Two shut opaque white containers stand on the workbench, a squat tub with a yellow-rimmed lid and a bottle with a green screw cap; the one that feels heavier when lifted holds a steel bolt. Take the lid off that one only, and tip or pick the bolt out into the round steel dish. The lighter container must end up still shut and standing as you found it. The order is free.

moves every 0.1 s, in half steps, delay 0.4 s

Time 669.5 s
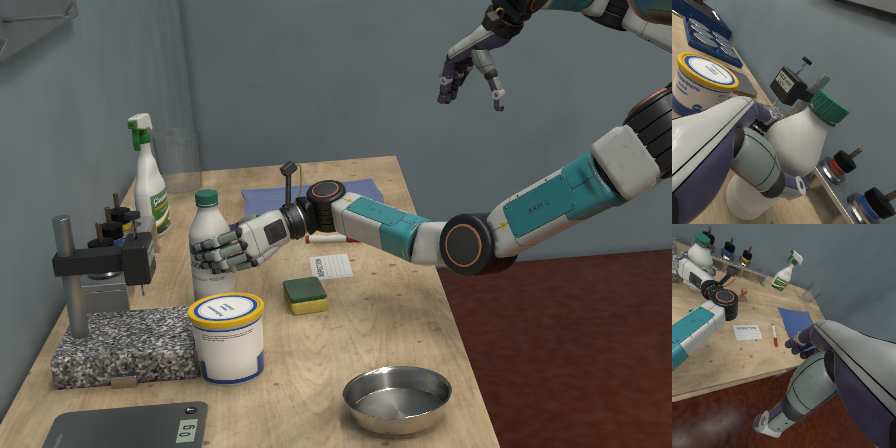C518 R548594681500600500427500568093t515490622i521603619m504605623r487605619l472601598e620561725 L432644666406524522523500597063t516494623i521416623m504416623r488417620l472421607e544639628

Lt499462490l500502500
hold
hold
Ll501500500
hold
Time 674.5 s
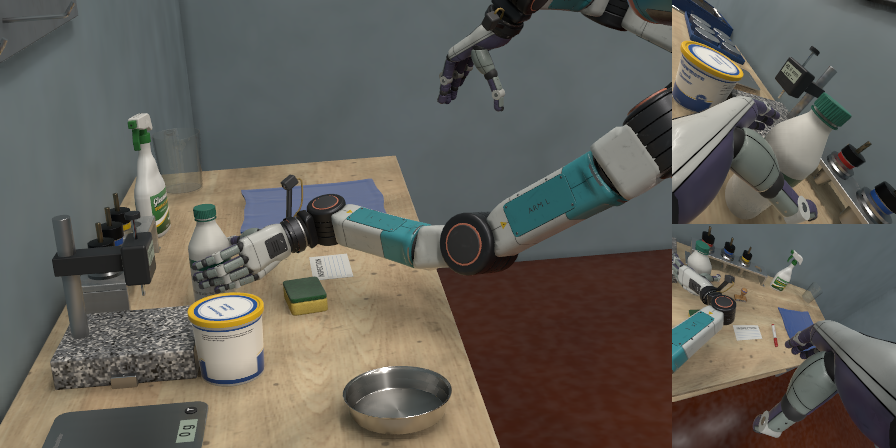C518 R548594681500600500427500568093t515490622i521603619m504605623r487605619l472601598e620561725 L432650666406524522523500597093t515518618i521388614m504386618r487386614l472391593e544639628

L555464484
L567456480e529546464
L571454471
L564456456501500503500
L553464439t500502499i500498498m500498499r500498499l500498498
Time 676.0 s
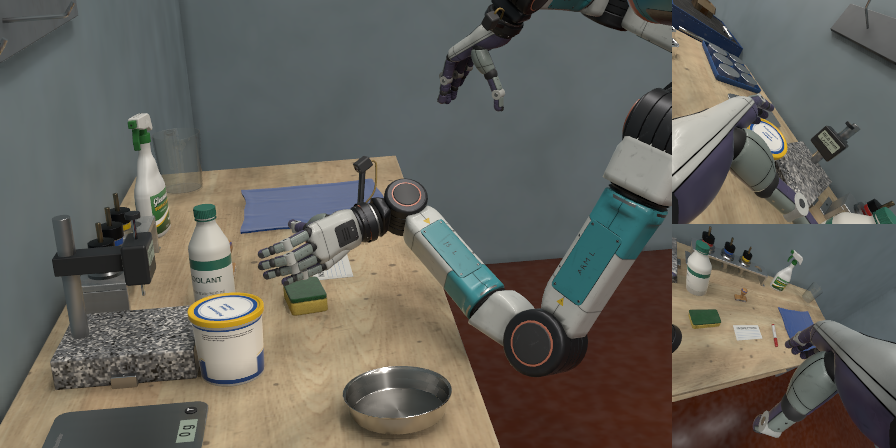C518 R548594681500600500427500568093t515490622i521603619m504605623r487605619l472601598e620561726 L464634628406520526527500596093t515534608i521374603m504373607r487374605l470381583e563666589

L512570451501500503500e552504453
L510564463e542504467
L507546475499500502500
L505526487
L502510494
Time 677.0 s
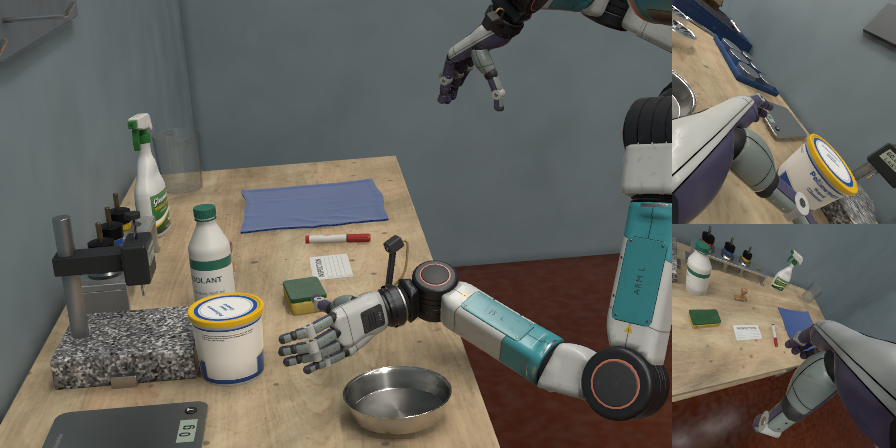C518 R548594681500600500427500568093t515490622i521603619m504605623r487605619l472601598e620561725 L471655601405515529529500596093t515534607i521373602m504372606r487371603l469379580e584669562

L442516517e456494526
L437518519e451490528
L438518517t500498501i500501501m500501501r500503502l501502502e452490531
L445514516t500495503i500504504m500504504r500505504l501503504
L452512514t500499500i500500501m500500501
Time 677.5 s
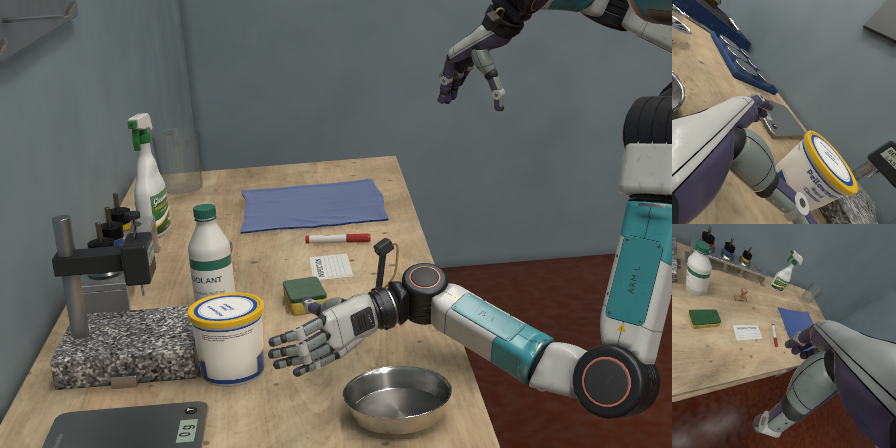C518 R548594681500600500427500568093t515490622i521603619m504605623r487605619l472601598e620561725 L465657602405515529529500596093t515534607i521373602m504372606r487371603l469379580e580669565

L459510512t500493505i500503502m500502501
L467508509t500498501m500502501
L476506508t500496503i500504502r500502502l501502503
L483504504t500496503i500503502r500504503l501504504
L491502501t500495503
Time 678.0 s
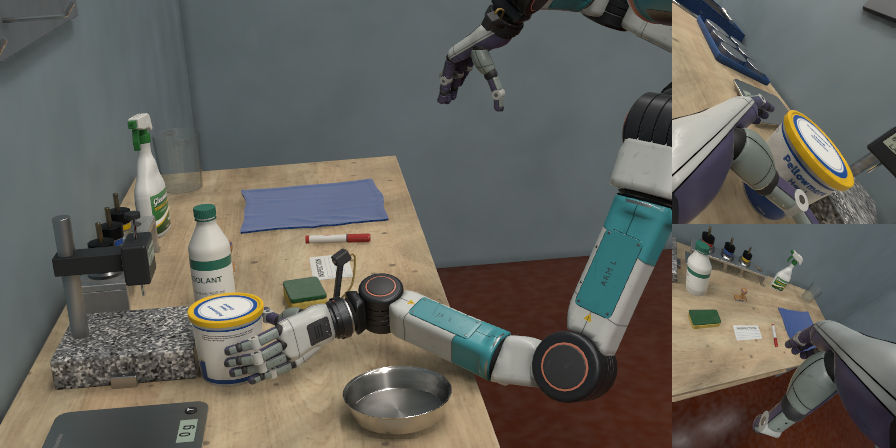C518 R548594681500600500427500568093t515490622i521603619m504605623r487605619l472601598e620561725 L449661607405515529529500596093t515531609i521376605m504374609r487376607l470381584e568666574

hold
R498500499 Lt500499500i500498499r500497497l499497497
Li500498499r500496497
Lt501500500i500499500m500501501r500502502l500500501
Li500504504m500504504r500507506l501505505
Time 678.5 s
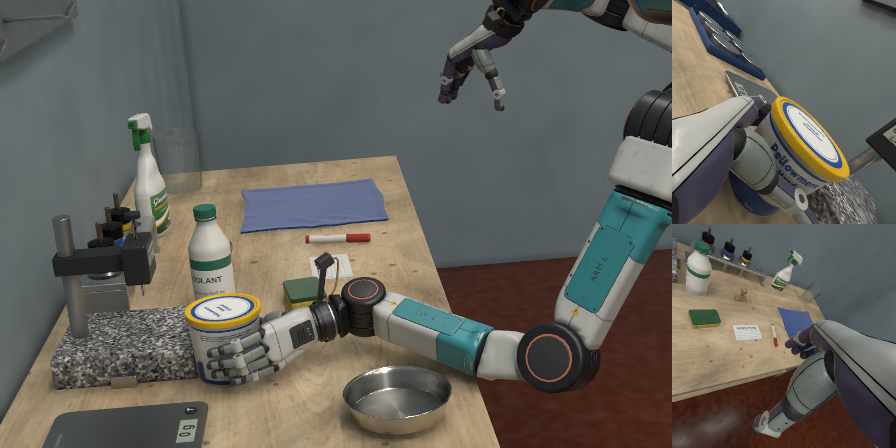C518 R548594681500600500427500568093t515490622i521603619m504605623r487605619l472601598e620561725 L444663609406515529529500596093t514530610i521380607m504376610r487379610l471385588e564665577

Lt501500500i500508506m500507506r500511508l501508508
Li500510507m500510507r500511507l501509508
Li500511507m500511507r500511506l500510507
Lt500499500i500511506m500511506r500511503l500509506
Lt500499500i500510505m500511504r500511502l500508505
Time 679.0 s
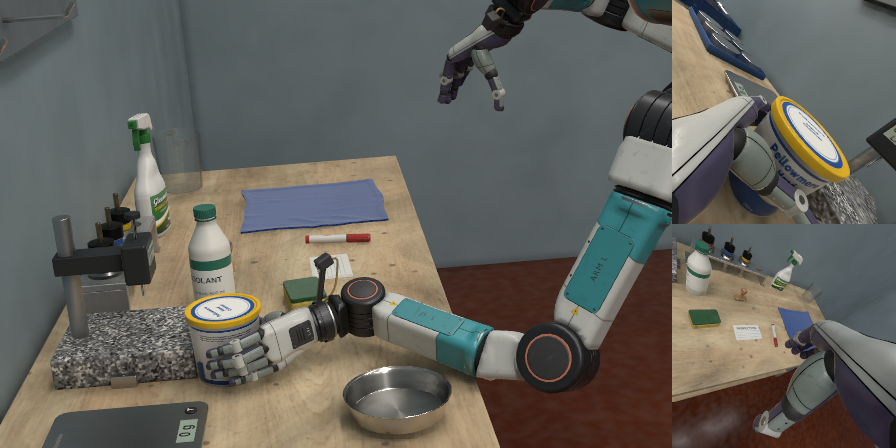C518 R548594681500600500427500568093t515490622i521603619m504605623r487605619l472601598e620561725 L443663609406515529529500596093t515532608i521379608m504378611r487381611l471385588e564665577

Li500510504m500511502r500511500l501507504
Li500499499m500509501r500505500l501506503
Lt500500501m500509501r500498500l500506503
Lt500499500i500501500m500501500r500501501l500501500
Lt500490507i500508503m500505501r500504501
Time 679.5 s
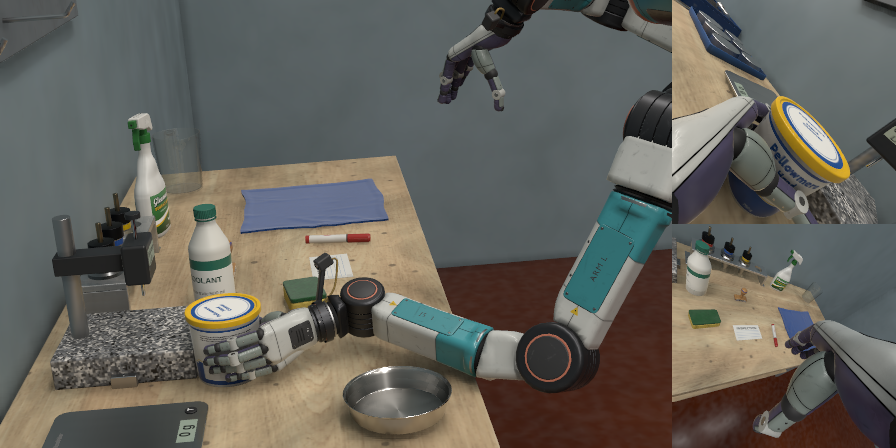C518 R548594681500600500427500568093t515490622i521603619m504605623r487605619l472601598e620561725 L443663609405515529529500596093t515533608i521394618m504394622r487399619l471400599e564665577

Lt501479513i500515505m500509501l500498499
Lt501471515i500518504m500513501r501505501l500499500
Li499518504m500513501r501506501l500501500
Lt504476506i499528503m500524497l500502501
Lt503475505m500525497l499500500
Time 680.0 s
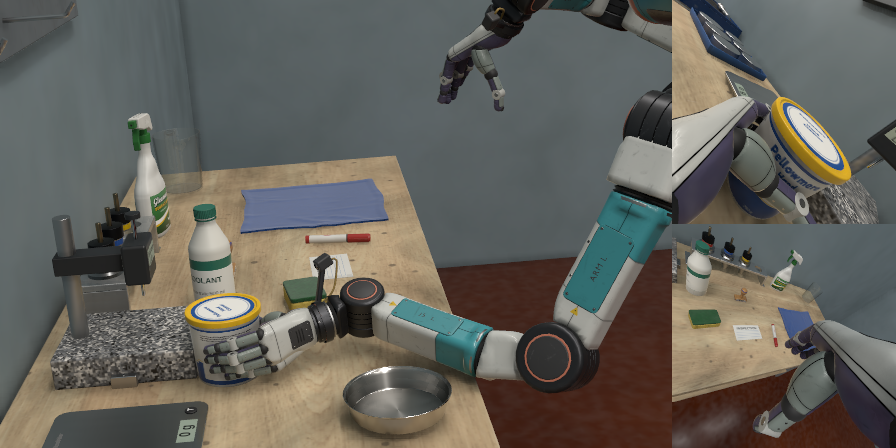C518 R548594681500600500427500568093t515490622i521603619m504605623r487605619l472601598e620561725 L443663609405515528529500596093t515534607i521396618m504401622r487401620l472405602e564665577

Lt502473503i499529503r500504501l500498499
Lt501473503l500501500
Lt501474503l500501500
L497496503t500475503l500494497
L497490503t500476503l500492496
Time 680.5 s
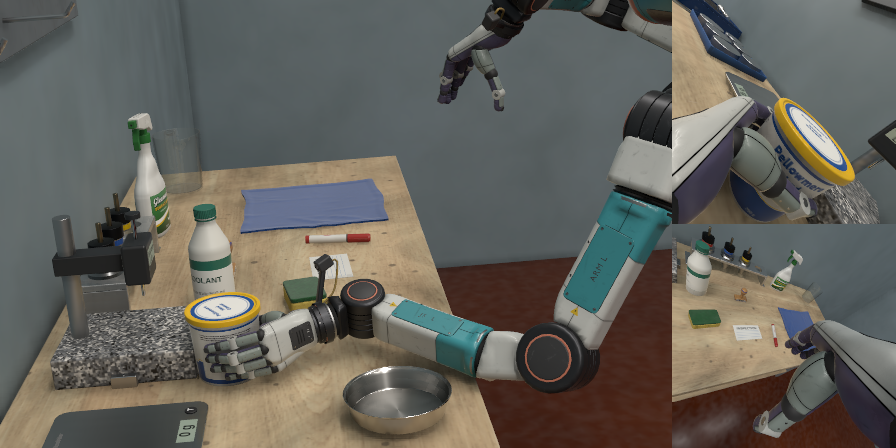C518 R548594681500600500427500568093t515490622i521603619m504605623r487605619l472601598e620561725 L443663608405515528529501596093t515517620i522400620m504405623r488404620l472406602e564665577

L497480503
L497466501e490492492
L498454499
L500454500
L502466501i499529503m502524498r500505501
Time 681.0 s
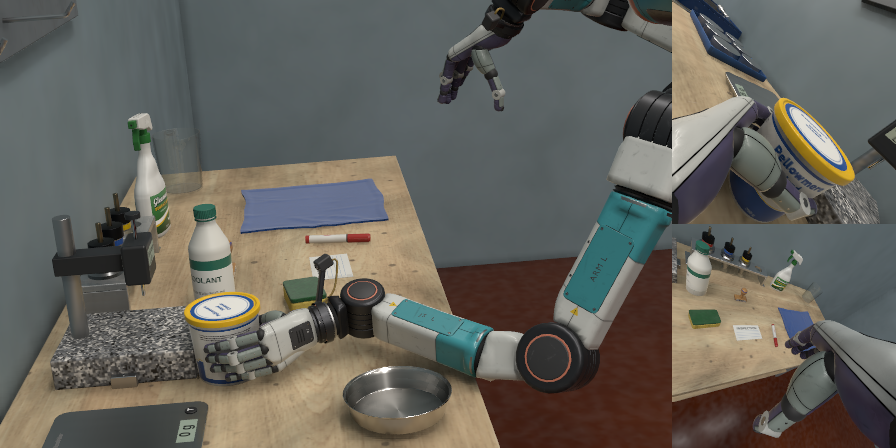C518 R548594681500600500427500568093t515490622i521603619m504605623r487605619l472601598e620561725 L443663608405515528529501596093t515516620i521400620m504405623r488404620l472400599e564665577

L504478501
L503486499
hold
Lt502477503i500528503
hold
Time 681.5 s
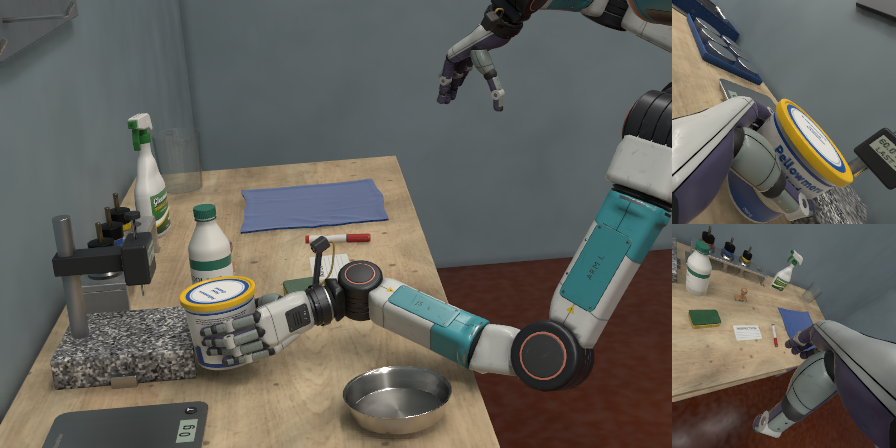C518 R548594681500600500427500568093t515490622i521603619m504605623r487605619l472601598e620561726 L443656609405516529529500596093t513516620i521400620m503405623r487404620l472398598e562664577

hold
Lt502476503i500530503
hold
L504494501i500529503
hold
hold
L503494499
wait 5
Rt500499500i500502500
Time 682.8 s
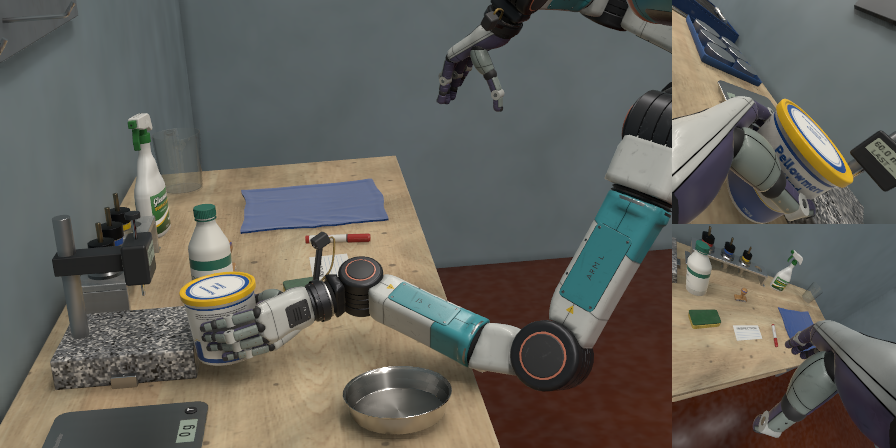C518 R548594681500600500427500568093t515490622i521603619m504605623r487605619l472601598e620561725 L443654609405516529529500596093t513516620i521400620m503405623r487405621l472398598e562664576

Rt500493499i500509496m500504498r500502499
Rt500484494i500518490m500514492r500507496l499504497
Rt500479488i500523484m500520487r500515491l499511492
Rt501481485i500517485m500519485r500522485l498517485
Rt499489489i500509490m500510490r500519485l498516484
Rt500496495i500505493m500507493r500510490
Rt500498497i500501497m500504496r500504495
Rr500502498l499503496
R499502502500498500500t500502501i500493506m500496504r500495504l501498503 L504492501
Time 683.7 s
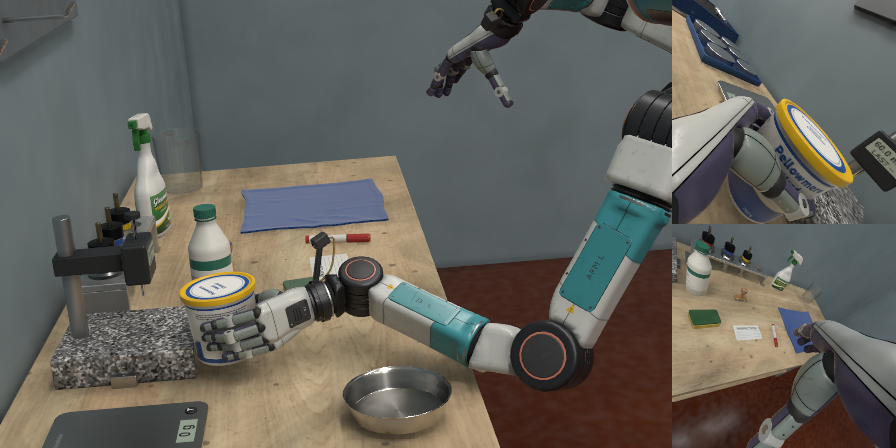C518 R548594681500600500427500568093t515468611i521628605m504625610r487621610l470613590e620561725 L443654609405516529529500596093t513516620i521400620m503405623r487405621l472398598e562664576

R489508507500492500500t500505503i500495505r500495505e509490504 L509484505500504500500
R473518515500482500500t500505503i500495504m500495504e512494507 L520478516500510500500t503475503i499530503m502523498r499504501
R457528522499470502500t500505504i500497502m500498501e506518513 L534476528502516501500
R443540526500460500500t500501501i500499501m500499501 L550478542502522501500
R434546528499454502500 L564482556502530501500r500503500e530506464
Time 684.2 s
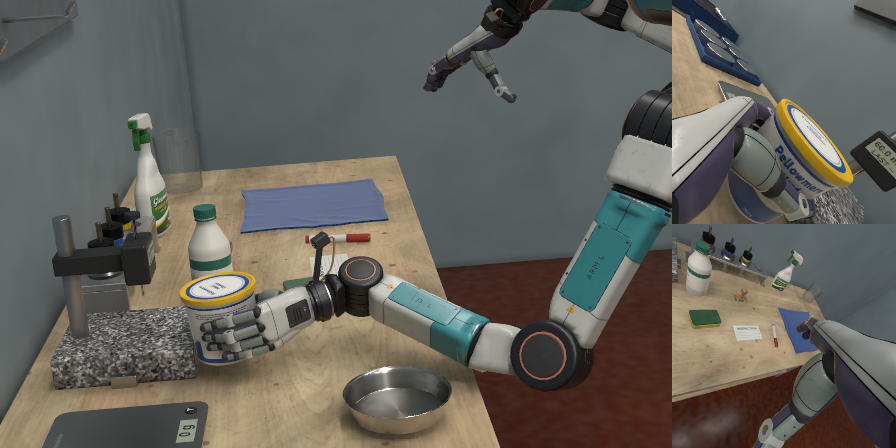C518 R548594681500600500426500568093t515463605i521629600m504631604r487631601l469622579e620561726 L443654609405516529529500596093t513516620i521400620m503405623r487405621l472398598e562664576

R430552516499448502500 L572488564502536501500e531506458
R434554494499444502500 L573490566502536501500e528502459
R440552473499442502500 L573490566502536501500e523498462
R449548459499446502500 L575490567502536501500e520496465
R460540459501456503500 L575490567501538503500t502475503r501504501e515494467
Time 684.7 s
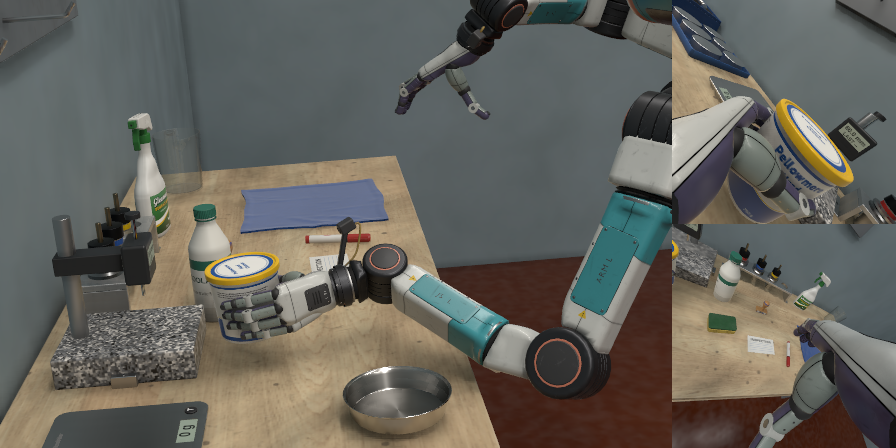C518 R534603687501600500409501542093t515469609i521625605m504626608r487627605l470620582e621567728 L454650619412515545545500589093t513516620i520400620m503405623r486405621l472398598e568665570

R474526467501468503500 L573490566501538503500e509492469
R486514480499480502500 L573490566502536501500e504490474
R497504492 L573490568502536501500e498488478
L573490568502538501500e493486480
R503500499 L573492568502538501500e487486484
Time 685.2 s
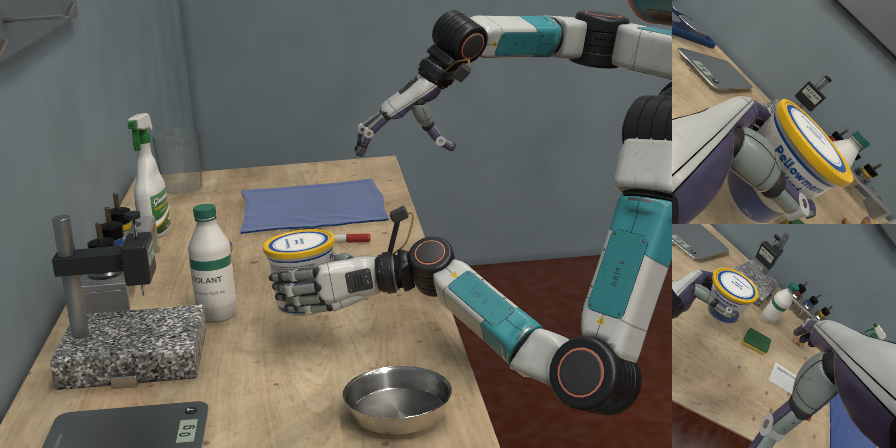C518 R519616681501600500400501494093t515469609i521625605m504626608r487627605l470620582e613580725 L474648638432514572573499569093t513516620i520400620m503405623r487405620l472398598e574665561

L573492568502536501500e483486489
L573490568502536501500e476488495
L570490565502536501500e473488498
L563490560502532501500r500503500e471488502
L550490549500526500500
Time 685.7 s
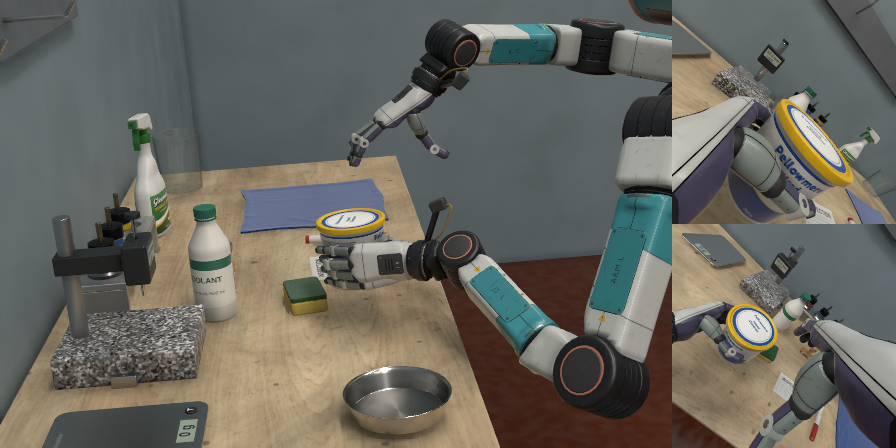C518 R517619678500600500401500486093t515469609i521625605m504626608r487627605l470620582e611582724 L495647658460512591592499540093t513516620i520400620m503405623r487405621l472398598e574662555

L536494535500520500500
L521496519500512500500
L509496505
L502494501r500504501
hold
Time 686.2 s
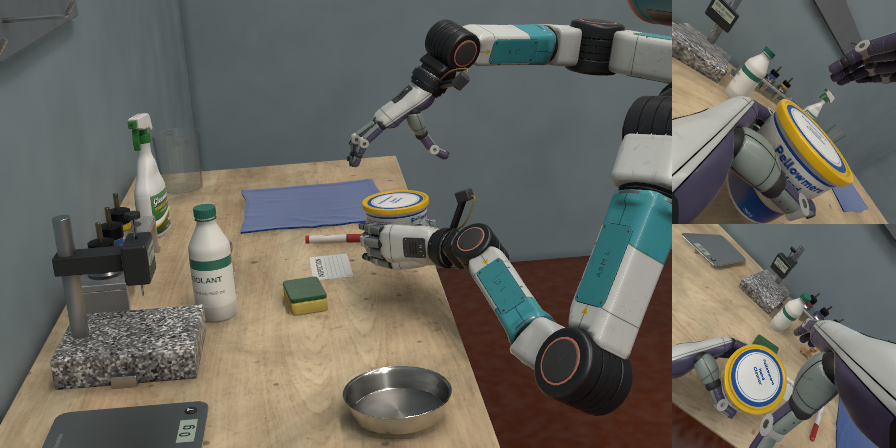C518 R517619678500600500401500486093t515469609i521625605m504626608r487627605l470620582e611582724 L513645676489511599599500511093t513516620i520400620m503405623r487405620l472398598e567660556

hold
R501498498 L501496498
hold
L501496496
hold
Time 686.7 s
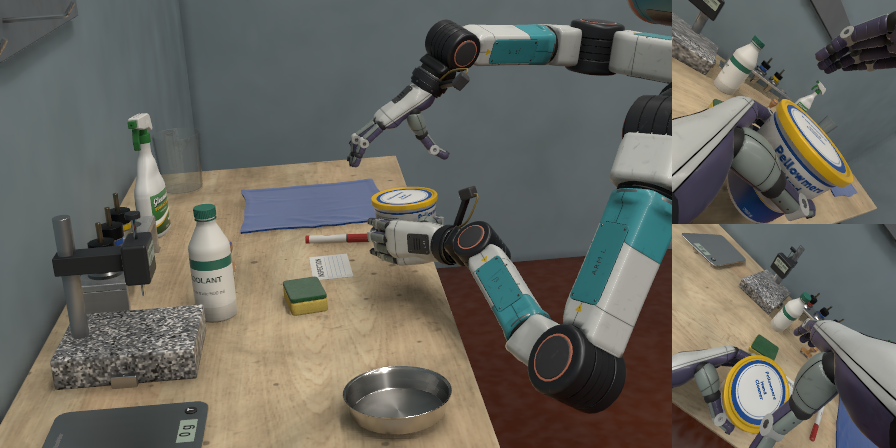C518 R517619678500600500401500486093t515469609i521625605m504626608r487627605l470620582e611582724 L516645678494511599600500506093t513516620i520400620m503405623r487405621l472398598e566659556

L501496498
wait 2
R503510499
R504524500
R506542500
R504552500
R505552498
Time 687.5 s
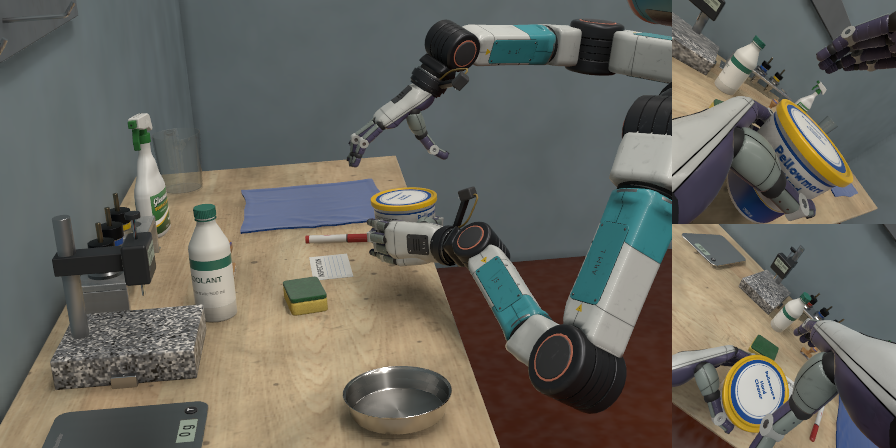C518 R516619678500600500401500486093t515469609i521625605m504626608r487627605l470620582e611582723 L516645678494511599600500506093t513516620i520400620m503405623r487405621l472398598e566659556

R504544500
R503530499
R503518499
R503508499
hold
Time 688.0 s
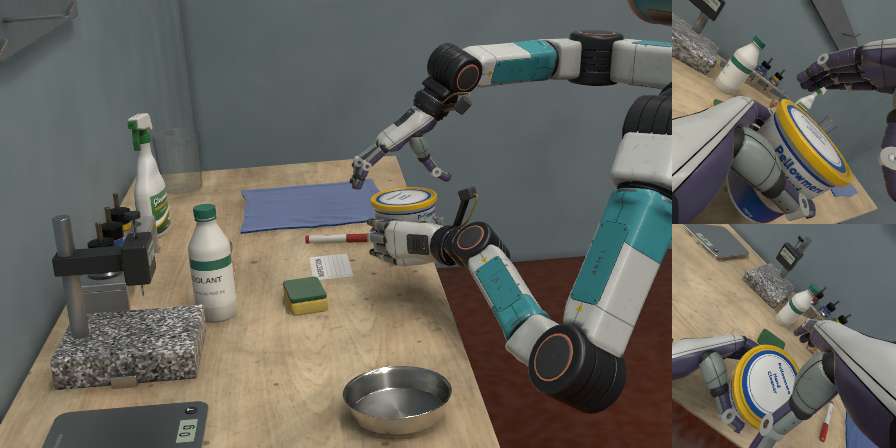C518 R517630678500600500401500486093t515469609i521625605m504626608r487627605l470620582e612588725 L516645678494511599600500506093t513516620i520400620m503405623r487405621l472398598e566659556

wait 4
R503496499
hold
hold
hold
Rt500503502i500496504m500496503r500495504l501497504
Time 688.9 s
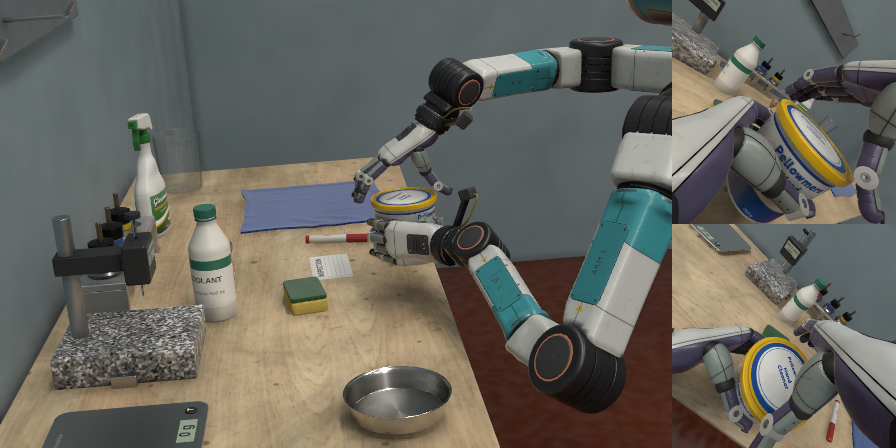C518 R517635678500600500401500486093t515469609i521625605m504626608r487627605l470620582e612591725 L516645678494511599600500506093t513516620i520400620m503405623r487405621l472398598e566659556

Rt500505505i500492506m500493506r500492506l502494507
Rt500510507i500490508m500490508r500489508l502492508
Rt500511506i500489507m500490507r500489507l501491508
Rt500510506i500489507m500489507r500489507l500490508
Rt501500502i500489506m500489506r500489506l500490507
Rt500494496i500499500m500489504r500489504l500491506
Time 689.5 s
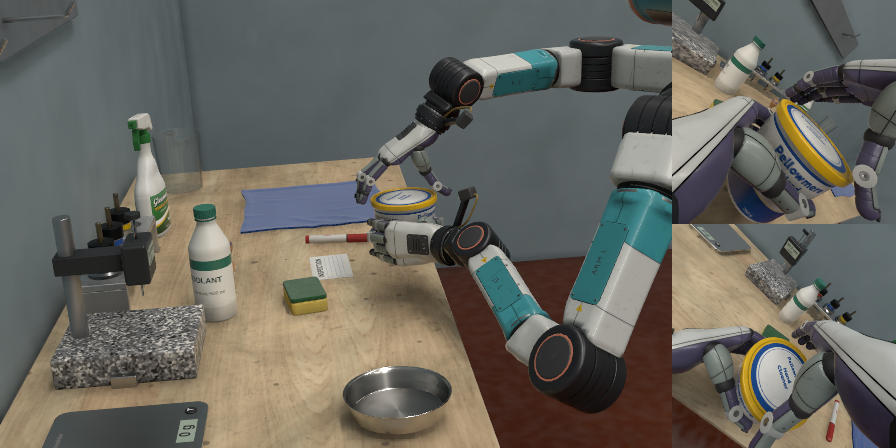C518 R517635678500600500401500486093t515472612i521619609m504621613r487621610l471615588e612590725 L516645678494511599600500506093t513516620i520400620m503405623r487405621l472398598e566659556

Rt500505502i500493502m500499500r500497502l500497502
Rt501521507i500487503m500496499
Rt502534510i499482504m500492500r500500501
Ri499482504m500491501r501492502
R503502499t501532506i499475507m501484504r501491503l500499501
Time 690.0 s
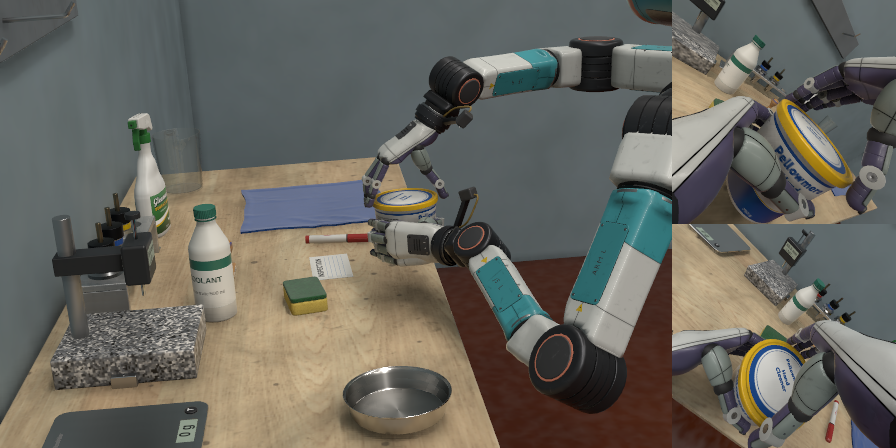C518 R517634678500600500401500486093t515475615i521609616m504607622r487605619l472601599e612590725 L516646678494511599600500506093t512516620i520400620m503405623r487405621l472398598e566659556

Rt500536503m501483504l500496502
Rt499536503r501494502
Rm501485502
hold
hold
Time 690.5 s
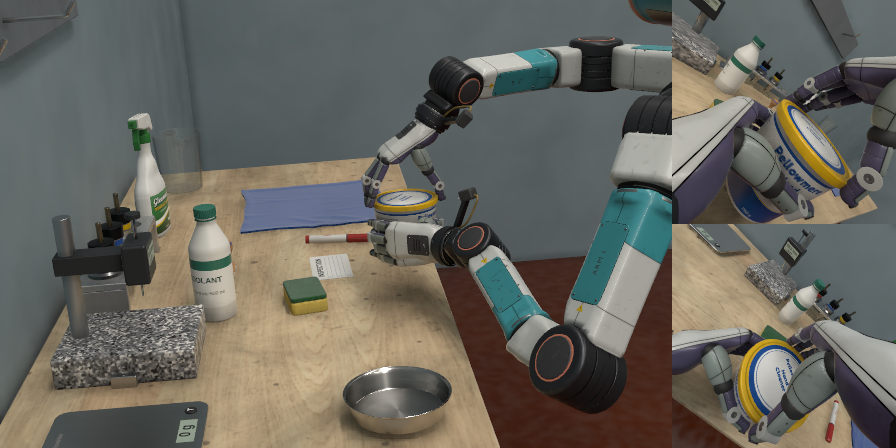C518 R517634678500600500401500486093t516481619i522607618m504607622r487605620l471600599e612590725 L516646678494511599600500506093t511516620i520400620m503405623r487404621l472398598e566659556

R504500500
R504496500t498535503m501484502r501493502
R504490500
R503482499t497534503i498475505r502493502
R503472499
R503462499
R500458500t496532502m501481502r502491502
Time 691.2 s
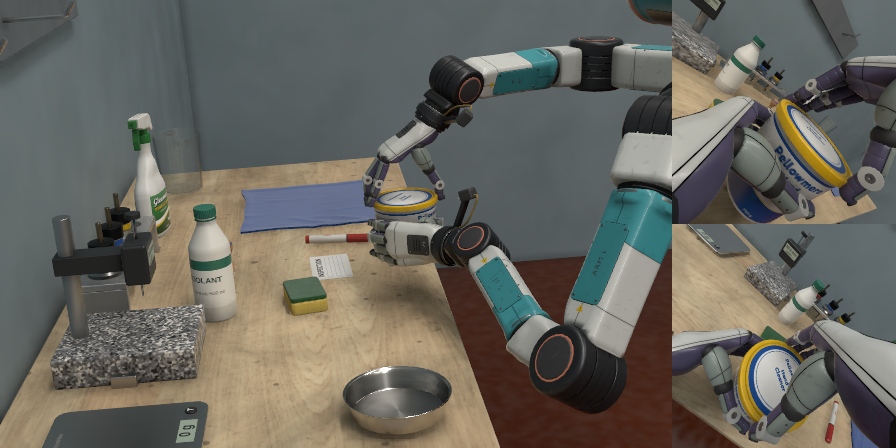C518 R517634678499600500401499486093t517483620i522606618m504607622r487605620l471597601e612590725 L516645678494511599600500506093t512516620i520400620m503406623r487405621l472398598e566659556

R503470499
R503482499t495531502i497473506r502491503
Rr502490503
hold
Rt502529499i500488501m500486500r500497501l500501500
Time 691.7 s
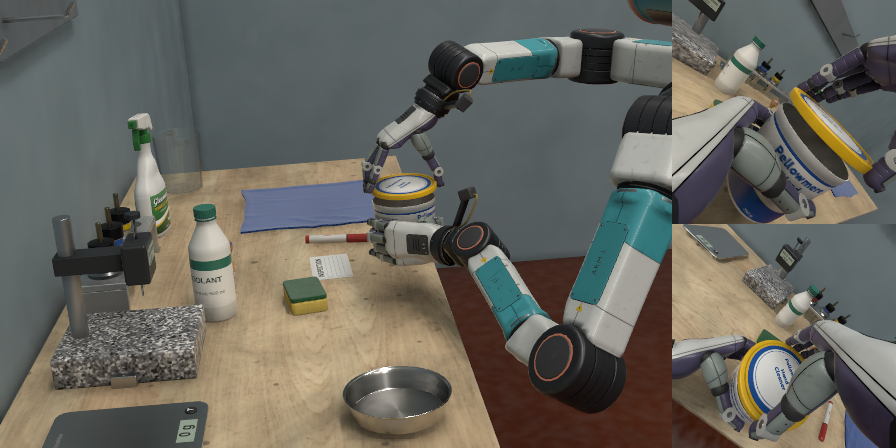C518 R517627678500600500401500486093t517484621i523607618m504608622r487606619l471597601e612586725 L516645678494511599600500506093t513516620i520400620m503406624r487405621l472398598e566659556

Rt503485499i501516497m500508499r499502498l501500500
Rl500501500
Ri501515497r500501498
Rr500501499
hold
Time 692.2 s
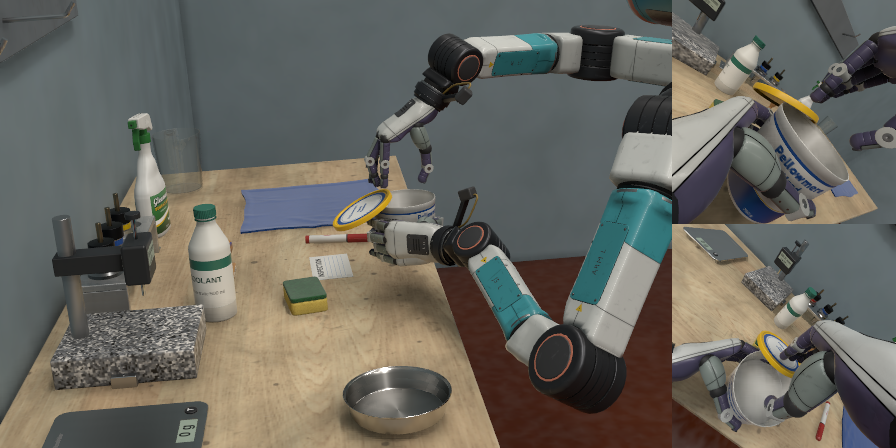C518 R517625678500600500401500486054t513516623i520580624m504590624r489597622l471597601e612585725 L516645678494511599600500506093t513516620i520400620m503406624r487405621l472398598e566659556

hold
R503490499
R503480499
R506466502 L500496496
R511456504500502500500 L497494490
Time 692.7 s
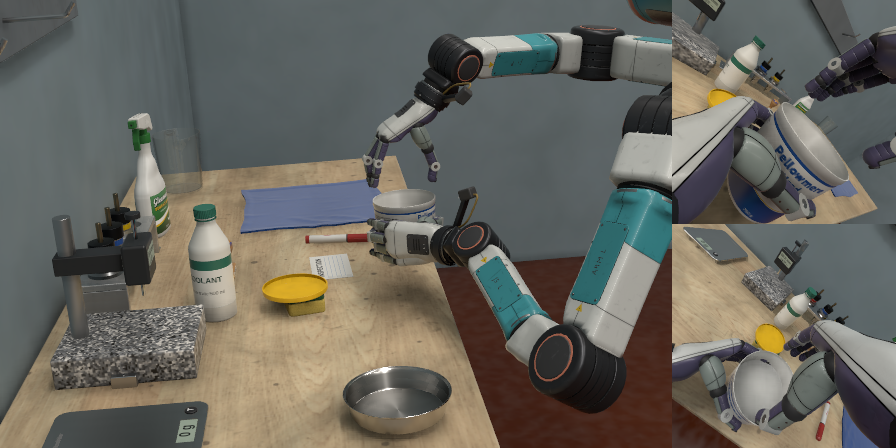C518 R517625678500600500401500486088t515496622i521599620m504600623r488600619l471598600e612585725 L516645678494511599600500506093t513516620i520400620m503406624r487405621l472398598e566659556

R525454514500508500500 L491492473499500502500
R541458522500514500500 L485490454497498501500
R561466531500518500500 L477488431497498503500e500458438
R573474540500522500500 L470486416497498503500e503446424
R579480545500524500500 L466486408497496503500e510442423
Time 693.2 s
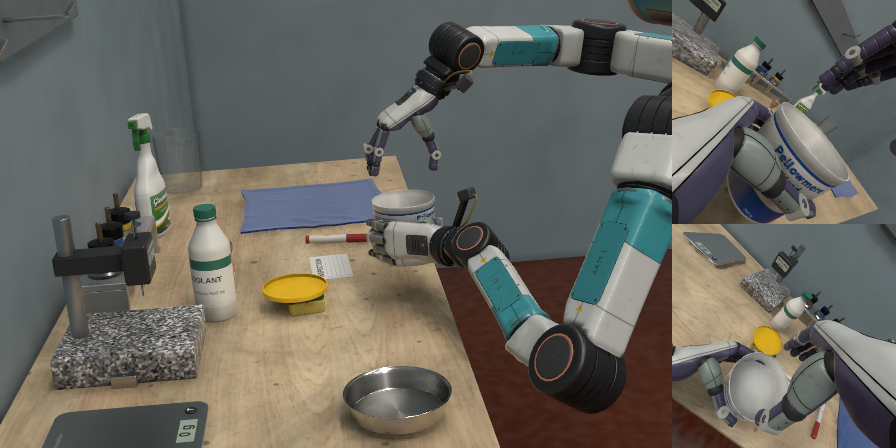C518 R518618678500600500401500486088t515496622i521599620m504600623r488600619l471598600e612582725 L515645677494511599600500506093t513516620i520400620m503406624r487405621l472398598e566659555

R581484546500526500500 L465486406497496503500e517442425
R583484546499526497500 L464484403496496505500e524442432
R581484546499526497500 L464484403496496505500e528444438
R574486541501522498500 L463486405497496503500
R563488537501520498500 L463486405495496502500
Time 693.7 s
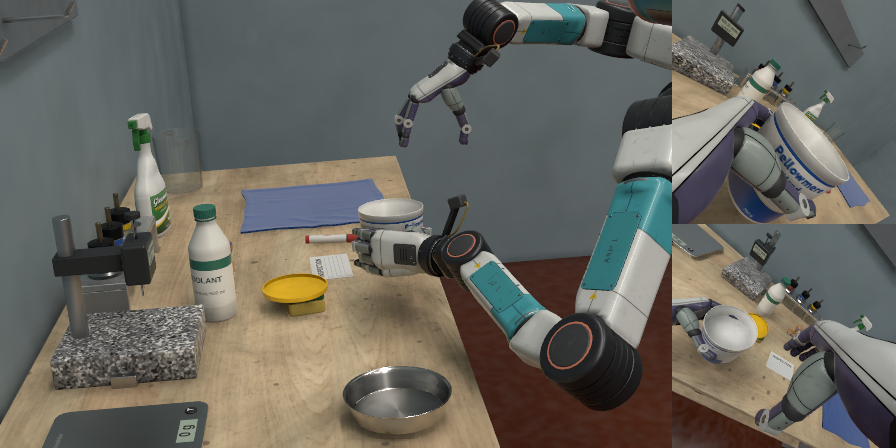C518 R534610688499600500400499504089t515496622i521599620m504600623r488600619l471598600e626576735 L508643658492514599600502508093t513516620i520400620m503406624r487405621l472398598e567647538

R546490526501514498500 L466486402494494504500
R529494515500508500500 L471488401493494506500
R514498508500504500500 L480492399490490509500
L492492397489488511500
L503496394487488512500
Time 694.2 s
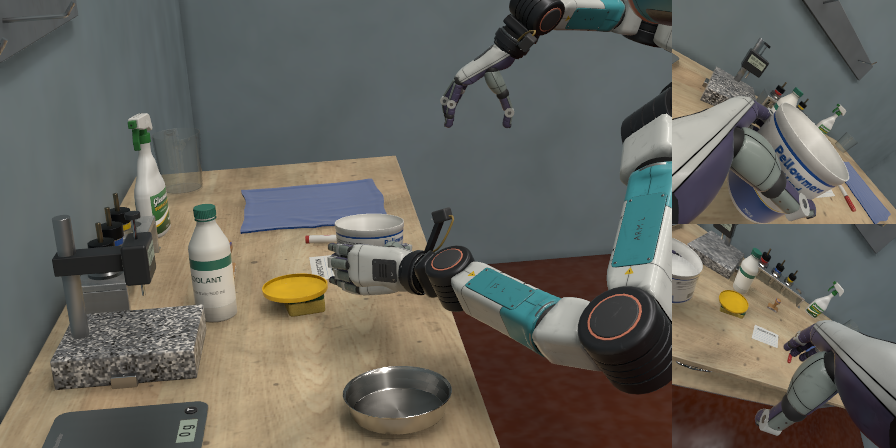C518 R554607700500600500404500527089t515496622i521599620m504600623r488600619l471598600e644573743 L498640632489518598599506510093t513516620i520400620m503406624r487405621l472398598e575632522

L510498395484486515500
R503498499 L512498395484484515500
L512496394484486515500
L512498394482486514500
L514498396482486514500
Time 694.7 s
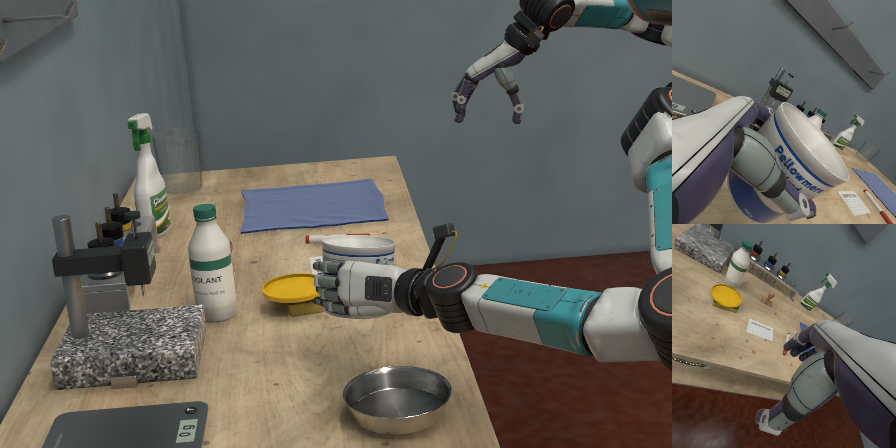C518 R558606702500600500405500531089t515496622i521599620m504600623r488600619l471598600e647573744 L494639605479526594597516517093t514516620i520400620m503406624r487405621l472398598e591624513

L514498396484486515500
L514498401483486517500
L512498412478488518500e549522516
L509498431477490515500e535520515
L504498461486494510500e518512509
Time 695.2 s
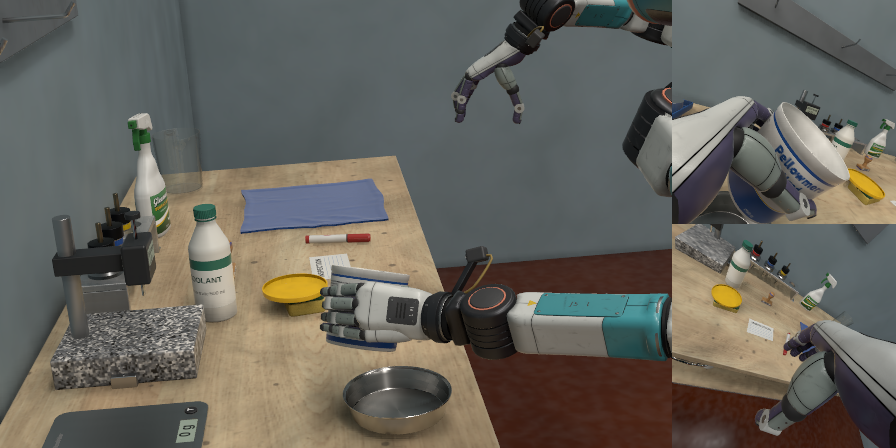C518 R558606702500600500405500530089t515496622i521599620m504600623r488600619l471598600e647573744 L497639576463537585591534525093t514516620i520400620m503406624r487405621l472398598e611621511

L502496488e506502502
Lt500475503i500530503m501522498r501502500e500498500
hold
hold
hold
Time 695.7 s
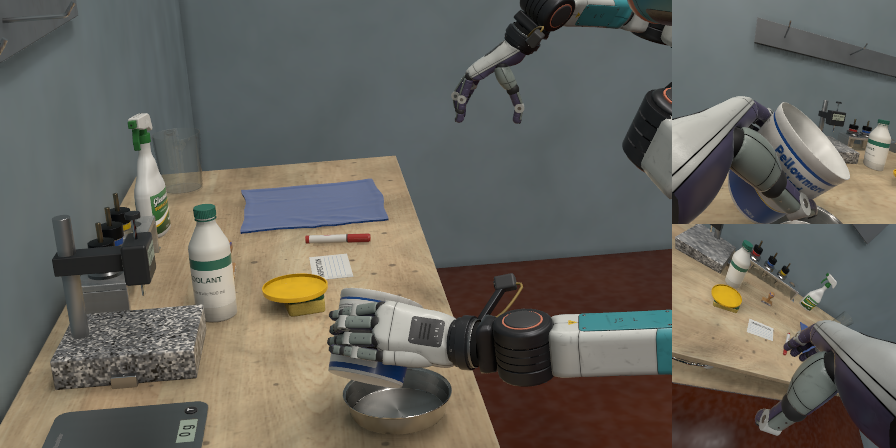C518 R558606702500600500405500530089t515496622i521599620m504600623r488600619l471598600e647573744 L499640555450545574583550526093t515517620i520400620m503406624r487405621l472398598e622625514

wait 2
R501500503 L501494503
hold
R502500501
L503496499
hold
L502496494491500507500
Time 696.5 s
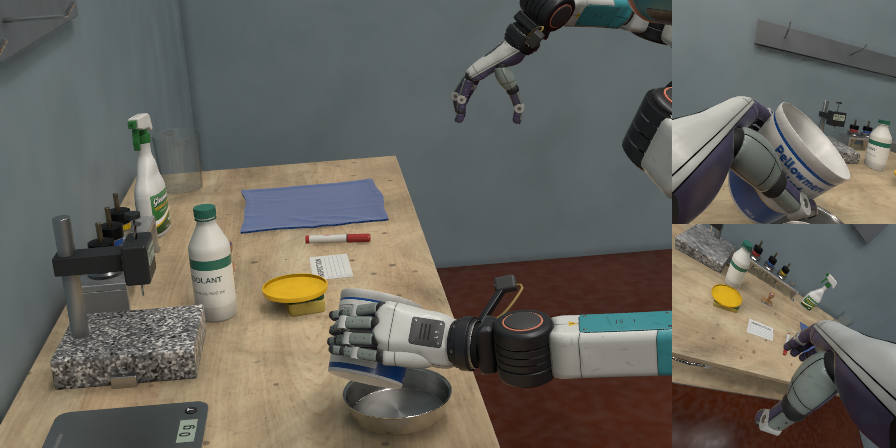C518 R558606702500600500405500530089t515496622i521599620m504600623r488600619l471598600e647573744 L499640556449544574582550526093t515517620i520400620m503406624r487405621l472398598e622626515

L501496485475498516500t499475503r500503500
L500496483464498523500
L500496487459500525500
L500500494459500525500
L500504496457500524500
L501506498459500523500
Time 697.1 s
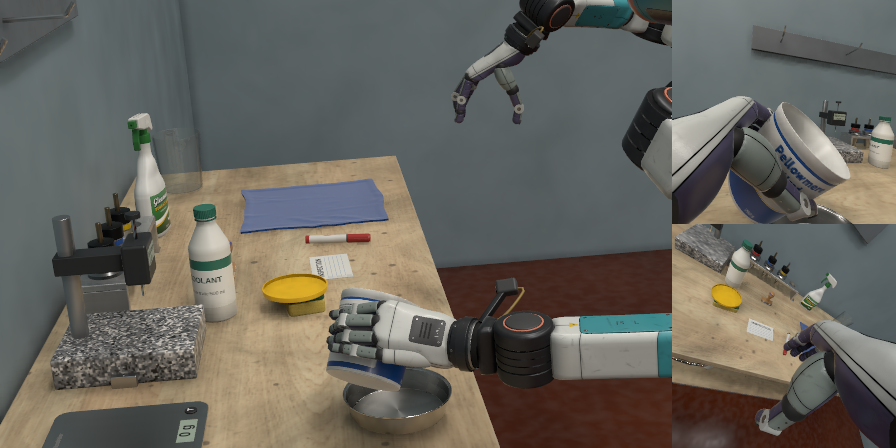C518 R558606702500600500405500530089t515496622i521599620m504600623r488600619l471598600e647573744 L498640554446548570579557522093t515517620i520400620m503406624r487405621l472398598e623627515

L501508498461500524500
L504510501462500522500t497475503r500504500
L506508502465500519500
L507504505470500518500
L506502507472500517500
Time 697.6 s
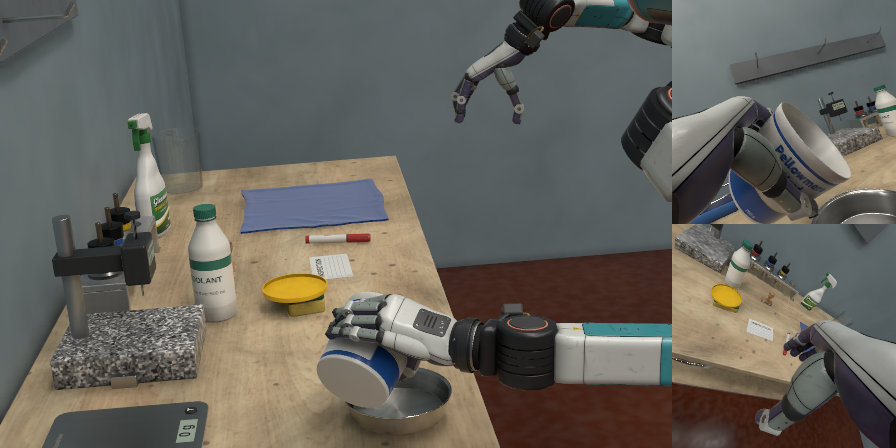C518 R558606702500600500405500530089t515496622i521599620m504600623r488600619l471598600e647573744 L497642551434557549564577495093t516517620i520401620m503406624r487406620l472398598e624634520

L507502511473500515500
L510500514473500515500
L511498515473500515500
L513494516473500515500t493474503i501530503m501521498r501504500
L513494518473502515500
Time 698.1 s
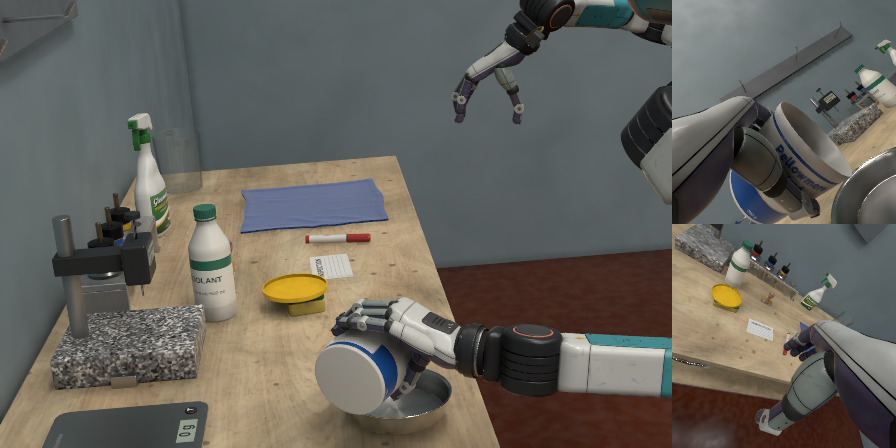C518 R558606702500600500405500530089t515496622i521599620m504600623r488600619l471598600e647573744 L498645552423557530549582470093t518517620i520401620m504407624r487407620l472398598e625643526

L513496518473500515500
L514496518472500517500
L514498518472500517500
L513500518475500516500
L511500517476500512500
